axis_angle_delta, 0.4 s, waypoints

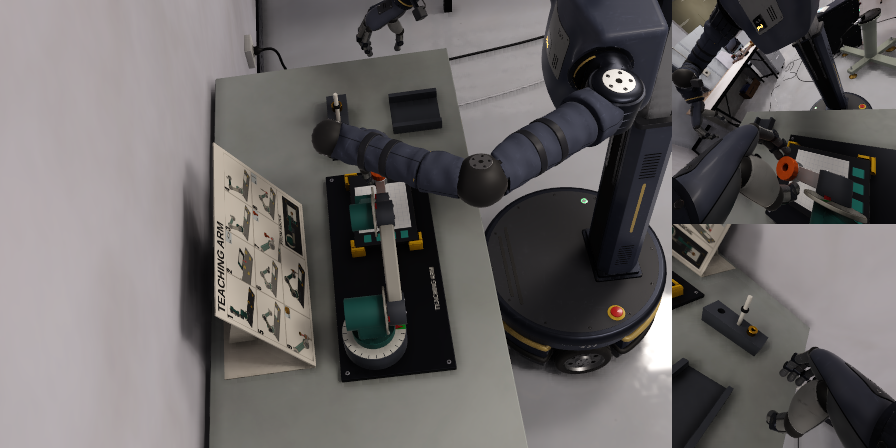R 477 -236 131, 0 1 -100, 100 1 0, 52, tips 15 13 124, 21 80 126, 4 80 125, -12 81 122, -28 82 109. L 524 177 172, 0 1 -100, 71 70 1, 41, tips 15 -19 124, 24 -75 126, 7 -75 125, -10 -41 59, -22 -40 53. Base. Camera 521 1337 1625, 6 -58 -81, -99 6 -12

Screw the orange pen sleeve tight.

right position: 0.0 0.0 0.0; rotation: -0.58 -0.52 0.62 0.2; gripper: 5.2; thumb: 0.1 -0.1 0.0; index: 0.0 -0.1 0.0; middle: 0.0 -0.1 0.0; ring: 0.0 0.0 0.0; little: 0.0 -0.1 0.0
left position: -0.1 -0.1 0.1; rotation: 0.00 -0.01 1.00 47.9; gripper: 4.1; thumb: 0.0 0.0 0.0; index: 0.0 0.0 0.0; middle: 0.0 -0.1 0.0; ring: 0.0 0.0 0.4; little: 0.1 0.1 0.4
base: 0.0 0.0 0.0
